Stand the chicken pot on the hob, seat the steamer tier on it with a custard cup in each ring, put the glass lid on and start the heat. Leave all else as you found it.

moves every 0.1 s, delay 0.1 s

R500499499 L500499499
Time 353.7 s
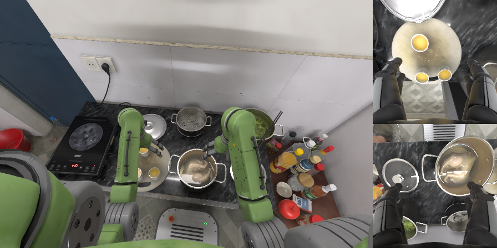C556 R538654313502600501401501515126t518426647i518574647m482574647r482426647e552619242 L453671328497600501599503490126t518574647i518426647m482426647r482574647e454627253

B495500500
B483500500
B471500500
B467500501
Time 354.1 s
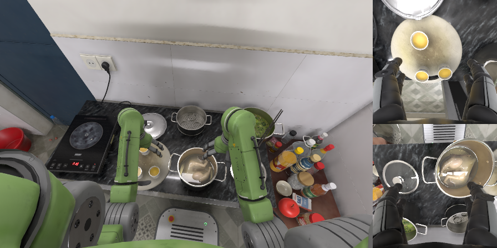C557 R538654311501600500401501515126t518426647i518574647m482574647r482426647e551619240 L452672326497600501599503490126t518574647i518426647m482426647r482574647e454627251

B475500501
hold
hold
hold
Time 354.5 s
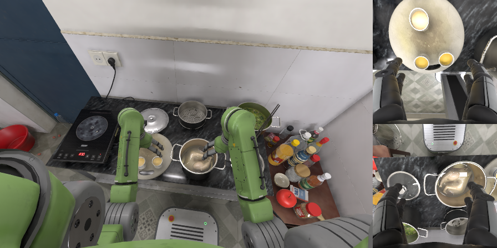C555 R538653315502600503401501515126t518426647i518574647m482574647r482426647e552619247 L453670330497600503599503490126t518574647i518426647m482426647r482574647e455627258

hold
hold
hold
hold
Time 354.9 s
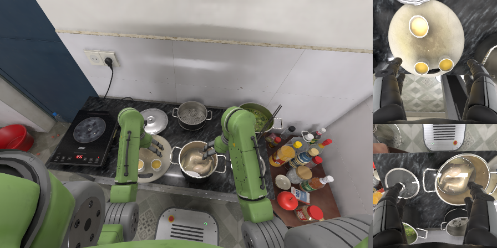C556 R538654312501600501401501515126t518426647i518574647m482574647r482426647e551619239 L452672327497600501599503490126t518574647i518426647m482426647r482574647e454627251

hold
hold
hold
R503502502500500501500t500502500i500499500m500499500r500501500 L504499502500500499500t500498500i500502500m500502500r500498500
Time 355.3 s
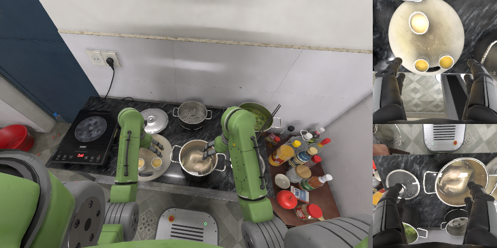C556 R538654313502600501401501515126t518426647i518574647m482574647r482426647e552619242 L453671328497600501599503490126t518574647i518426647m482426647r482574647e455627254

R505502500501501503500t500507500i500493500m500493500r500507500 L507496500500501497500t500493500i500507500m500507500r500493500
R508502499501501504500t500512500i500488500m500488500r500512500 L510494498500501496500t500488500i500512500m500512500r500488500
R510502499501501505500t500511500i500489500m500489500r500511500e501501497 L513494499499501496500t500489500i500511500m500511500r500489500
R510505500501501506500t500509499i500490499m500490499r500510499 L515495500499501495500t500491500i500511500m500511500r500489500
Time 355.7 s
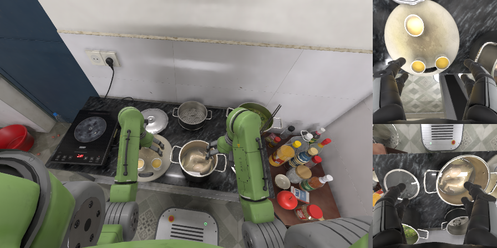C556 R541655313497600502401497515113t518436647i518564647m482564647r482436647e552621241 L456670328501600501599499489113t518565647i518435647m482435647r482565647e454626253

R510507502501501506500t500506500i500489500m500489500r500511500 L516495501499501494500t500494500i500511500m500511500r500489500
R511509502501502507500t500504500i500489500m500489500r500511500e501506498 L517496500499501493500t500495500i500511500m500511500r500489500
R510509501501502507500t500505500i500488500m500488500r500512500 L518496501499502493500t500495500i500511500m500511500r500489500
R509510500501502507500t500507500i500489500m500489500r500511500 L519497500499502493500t500494500i500511500m500511500r500489500
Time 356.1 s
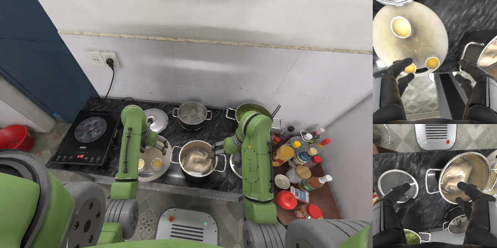C556 R545659314487599503402487518092t518444647i518552647m482552647r482448647e552623240 L463669328510600499599490487092t518556647i518448647m482448647r482552647e455625254

R507510500502501507500t500508500i500489500m500489500r500511500 L520498499499501493500t500492500i500511500m500511500r500489500
R506512499502501507500t500508500i500488500m500488500r500512500 L520498499499501493500t500492500i500512500m500512500r500488500e500502503
R506512499501501505500t500509500i500488500m500488500r500512500e500508497 L518500499499501493500t500491500i500512500m500512500r500488500
R504513500501501505500t500509500i500488500m500488500r500512500 L517501499499501493500t500491500i500512500m500512500r500488500
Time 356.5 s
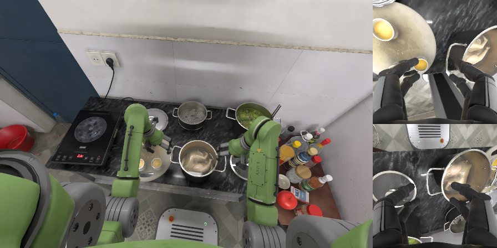C556 R548663315477597506405476519069t518453647i518538647m482538647r482462647e553626239 L472668328519598497597480486070t518547647i518461647m482461647r482539647e455623256

R503513500501501505500t500509500i500488500m500488500r500512500 L516502499499501494500t500491500i500512500m500512500r500488500
R503513499501501504500t500511500i500489500m500489500r500511500 L515505498499501495500t500490500i500511500m500511500r500489500
R503511499501501503500t500512500i500494500m500494500r500506500 L513505498500501495500t500488500i500506500m500506500r500494500
R502510498501501503500t500512500i500496500m500496500r500504500 L511503498500501496500t500488500i500504500m500504500r500496500
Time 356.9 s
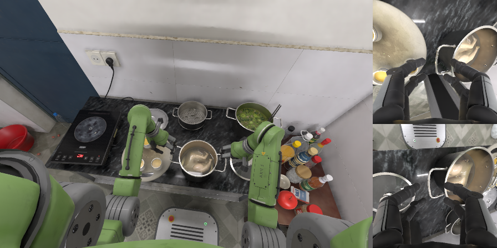C556 R549668315471595507407470520043t518465647i518525647m482525647r482475647e553629238 L479669328527596495595472485044t518535647i518475647m482475647r482525647e455624257

R501508499501501503500t500503500i500495499m500495499r500505499 L509502498500500497500t500498499i500503499m500503499r500497499
Rt500512496i500480493m500480493r500520493 L505501498500500498500t500492498i500514496m500514496r500486496
R500501499t500504500i500500499m500500499r500500499 Lt500497500i500501500m500501500r500499500
Rt500509498i500492497m500492497r500508497 Li500498501m500498501r500502501
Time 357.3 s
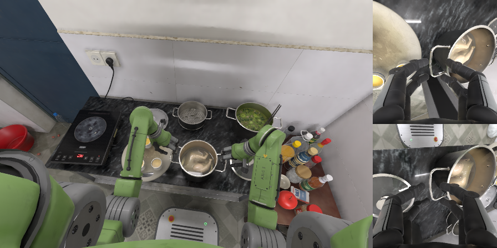C556 R549671315468594508408467521020t518477645i518513644m482513644r482487644e553631238 L482670328531595495594469484027t518526646i518483645m482483645r482517645e455624256

Rt500499502i500510503m500510503r500490503 Lt500498501
hold
L500500499
R500499498i500504501m500504501r500496501 Li500499500m500499500
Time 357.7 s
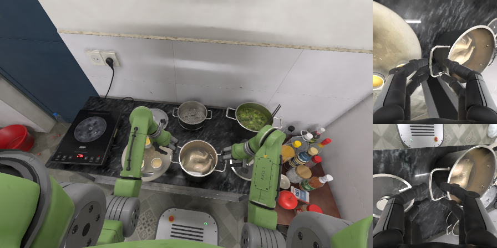C556 R549671315468594508408467521025t518478647i518520646m482520646r482480646e553631238 L482670328531595495594469484028t518523647i518478647m482478647r482522647e455624256

hold
R500499498
hold
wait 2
R499503499t500501500i500499500m500499500r500501500 L500503499t500497499i500504499m500504499r500496499
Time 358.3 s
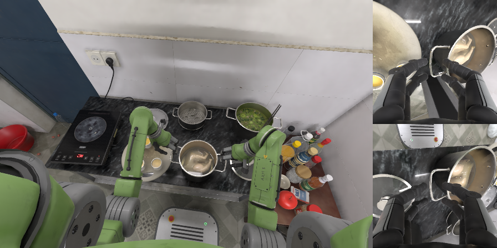C556 R549671314468594508408467521028t518478647i518522646m482522646r482478646e552631237 L482670328531595495594469484029t518522647i518478647m482478647r482522647e455625256

R499507499t500508497i500490497m500490497r500510497 L500507498t500490497i500514496m500514496r500486496
R500511499t500503500i500498500m500498500r500502500 L500512498t500497499i500504499m500504499r500496499
R500513498t500505498i500493498m500493498r500507498 L499515499t500491497i500513495m500513495r500487495
R500515499t500511496i500484494m500484494r500516494 L499516498t500503502i500495502m500495502r500506502
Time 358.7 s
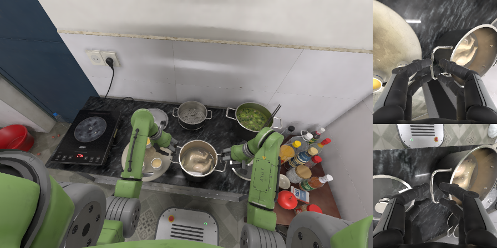C556 R549675314468594508408467521019t518483646i518517645m482517645r482483645e552632237 L482674328531595495594468484015t518516645i518486645m482486645r482514645e455626256

R499514499t500498501i500502501m500502501r500498501 L499515498
R499512499 L500512499
R499510499 L500509499
Ri500505502m500505502 L500505498t500501500
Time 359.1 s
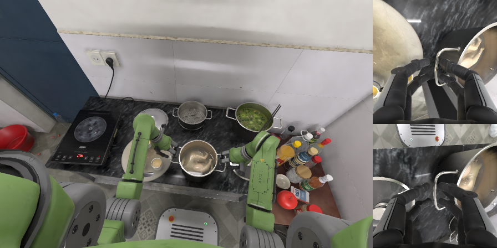C556 R549680314468594508408467521018t518482646i518516646m482517646r482484646e552634236 L482680327531595495594468484021t518518647i518482646m482482646r482519646e455628255

hold
hold
hold
R500500499500499500500
hold
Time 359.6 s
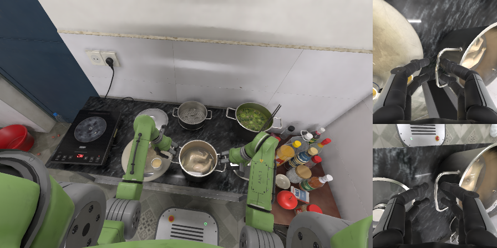C556 R549681314468594508408467520023t518481647i518520647m482520647r482481646e552635236 L482681327531595495594469484022t518519647i518481646m482481646r482519646e455629255

L500499498
hold
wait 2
R499500499t500505500i500494500m500494500r500504500 Lt500495500i500505500m500505500r500495500
R498500499501500499500 L501499499
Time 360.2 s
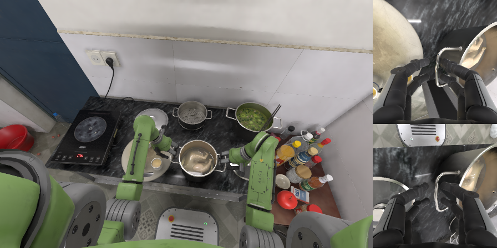C556 R549681314468594508408467520023t518481647i518520647m482520647r482481646e552634236 L482681327531595495594469484022t518519647i518481646m482481646r482519646e455628255

Rt500505500i500494500m500494500r500504500 L503499498t500495500r500495500
R498500498t500505500i500494500m500494500r500504500 Lt500495500i500505500m500505500r500495500
R499500498500501500500t500505500i500494500m500494500r500504500 Lt500495500i500505500m500505500r500495500
Rt500505500i500494500m500494500r500504501 Lt500495500i500505500m500505500r500495500
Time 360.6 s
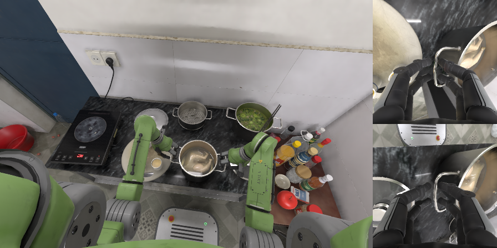C556 R548682314469595508407468520010t518487647i518513647m482513647r482485646e552635235 L482681327531595495594469484011t518513647i518486647m482486647r482514647e455628254

Rt500505500i500494499m500494499r500504500 Lt500495500i500505500m500505500r500495500
Rt500505500i500495500m500494500r500505500 Lt500495500i500505500m500505500r500495500
Rt500504500i500496500m500496500r500506500 Lt500496500i500505500m500505500r500495500
Rt500503500r500505500 Lt500496499i500505498m500505498r500495498
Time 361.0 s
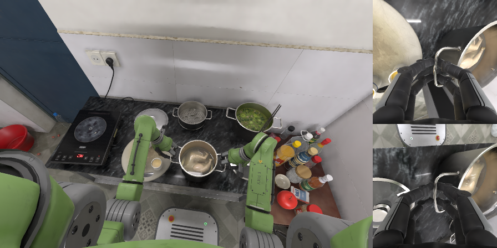C556 R548682314469595508408468520000t518493647i518507647m482506647r482490647e552635235 L482681327531595495594469484000t518507647i518492647m482492647r482508647e455628255

Rt500502499i500496498m500497499r500502499 Lt500487493i500519490m500518490r500482490
Rt500509496i500486494m500488494r500511495 Lt500477485i500532478m500532478r500468478
Rt500517491i500475487m500477487r500522488 Lt500470479i500539469m500539469r500461469
Rt500531480i500459469m500460469r500540471 L500499500t500471480
